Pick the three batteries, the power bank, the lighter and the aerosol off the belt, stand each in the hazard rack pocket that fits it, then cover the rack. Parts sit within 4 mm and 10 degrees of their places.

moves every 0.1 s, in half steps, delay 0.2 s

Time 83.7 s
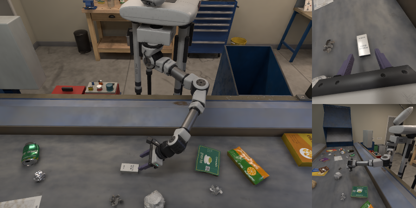C541 R485716385428569504505500600060e563659464

R472552498
R478540501
R485530503
R493514500
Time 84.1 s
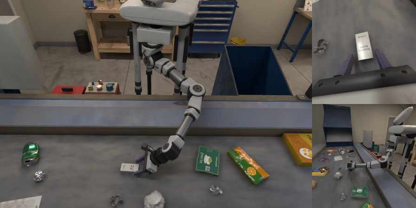C541 R479727384428569505506499600060e559666461

R496508501
hold
hold
R501500502500500500460
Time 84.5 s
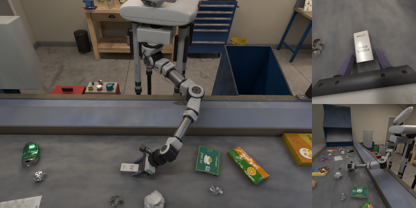C541 R478729384428569504505500600060e558667461

R501500502500500500460
R500500500500500500460
hold
R500500500500500500460
R500500500500500500490
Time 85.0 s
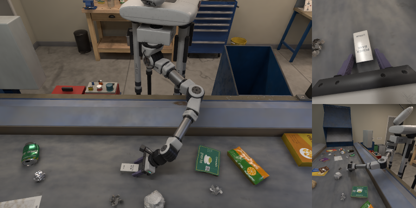C541 R478729384428569504505500600045e558667461

R500498500500500500490
R500488500500500500490
R500474500
R500456500
R500444500
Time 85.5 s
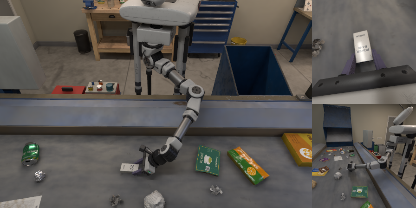C541 R478728384428569504505500600044e559665461

R500448500
R500460500
R500478500
hold
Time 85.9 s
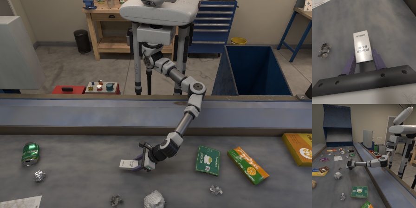C541 R478718385428570504505500600044e560660461

hold
hold
R501494504499506498500
R503488510498512497500
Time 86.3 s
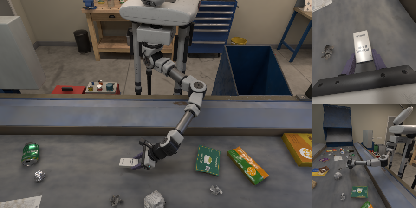C541 R478716384428569504505500600044e560660461

R503478518498520494500
R500472524499526491500
R499468533499534488500
R500468537497538490500
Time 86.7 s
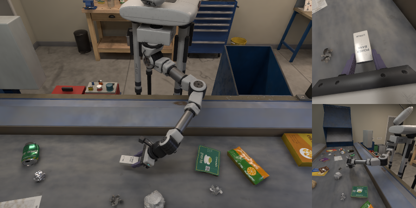C541 R478713388432572512518500598044e559656460

R498468538496540488500
R498468538496538488500
R495468538495538489500
R497470537495540489500
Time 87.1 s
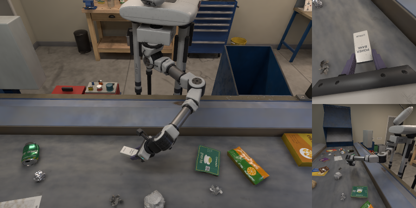C541 R478706395444578526543500590044e556649457

R498472536492540489500
R498474536492540489500
R500476534491538491500
R499478533491540491500
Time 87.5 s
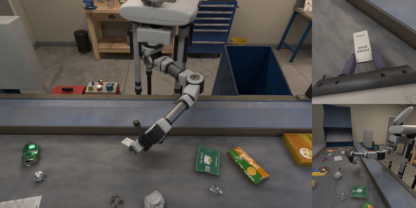C541 R477701402459584536565500576044e554643455

R499478530491540491500
R498476528490540493500
R499476526488538494500
R497476524488538494500
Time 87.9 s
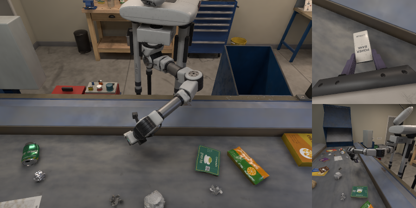C541 R477696409474588539584500555044e551637454

R495476521488538494500
R495476521489540495500
R494478519488540497500
R492478520488538497500
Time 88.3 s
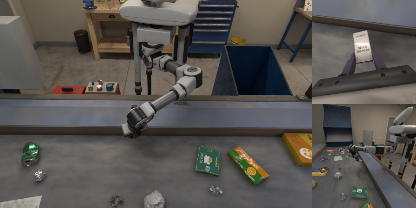C541 R476692412486592537594500534044e550633453

R490478520488538497500
R488476518487538499500
R487478517488540501500
R486478515488540501500
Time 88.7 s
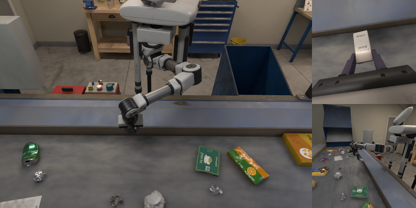C541 R475688416498595531600500507044e548629453

R484480516488538501500
R484480516487538502500
R482482516488538504500
R482482516488540504500
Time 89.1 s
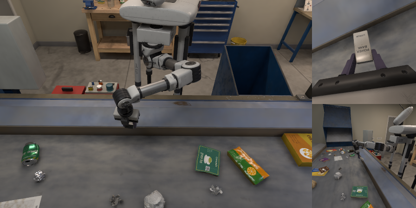C541 R471683420505598521597500477044e547625454

R480482517489540505500
R478480518487538507500
R474480519489538508500e500502500
R471482521489538508500e499504498
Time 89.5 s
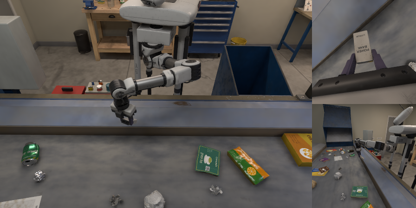C541 R467680423506599511587500451044e547623454

R467482523490540507500e498504497
R466480524491540509500
R464482526491538509500
R466484524493536510500
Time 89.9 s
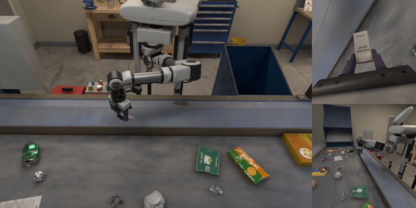C541 R461676428502600502571500429044e546624454

R479490515495524506500
R490496507
R498500501
hold
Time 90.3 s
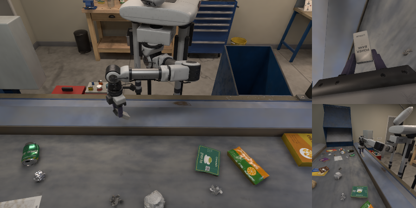C541 R457674431498600498558500418044e546624453

hold
R489492513498516504500
R477484523494530509500
R467480533494540512500
R466480534494540512500
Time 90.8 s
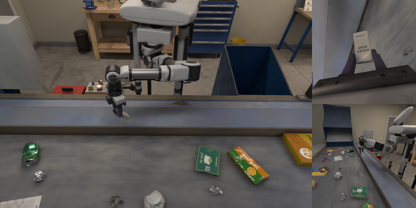C541 R455673432496600497552500415044e546625453

R462482537497540512500
R462482540497538512500
R461484542498538514500
R464486546499538513500
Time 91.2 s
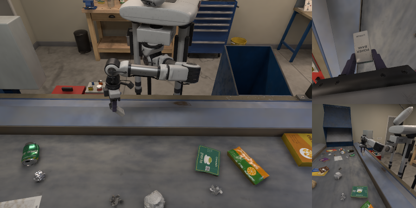C541 R449670438488599495530499405044e545626452

R465486547499540513500
R467486546499540513500
R467486550500540514500
R470488554502538513500
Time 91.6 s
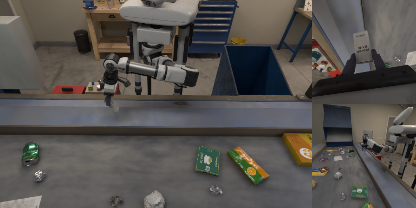C541 R441667448477597499500499400044e542631449

R474486556504538512500
R476486556504540512500
R477486558505540514500
R477488561507540513500
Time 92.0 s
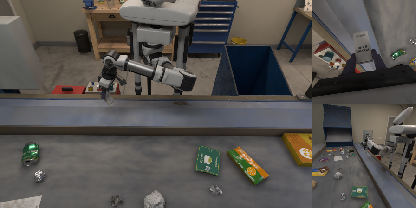C541 R435664459469595508474500404044e539636447

R479488560507538513500
R481490560508538511500
R485490562508538511500
R488490565509540509500
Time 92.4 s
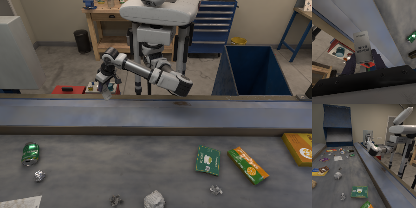C541 R431662471465591521449500414044e534642444

R489490564509540509500
R492490565510540510500
R494490563511540509500
R497490561511540509500
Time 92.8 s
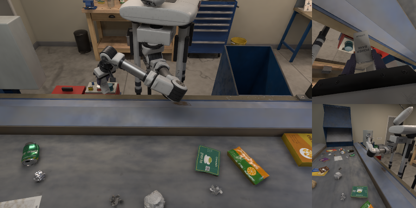C541 R428660484467587535427500431044e526647441

R499492560512538506500
R504492561512538506500
R507494559513540505500
R509496557513540505500
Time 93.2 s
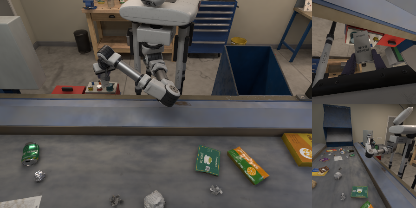C541 R428658496474582550412500453044e517652439

R509500557512538503500
R510502562512538503500
R510512569513538501500
R506524577513536501500
